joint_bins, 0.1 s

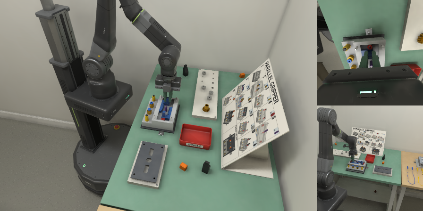R joints -9 26 104 0 50 84, 453 -3 75, 0 0 -100, 97 25 0, 11. Torso joints 430. Base. Camera 773 -735 774, -33 65 -68, 89 45 -1

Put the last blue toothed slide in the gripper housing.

128 129 128 128 127 128 0 128 128 128 128
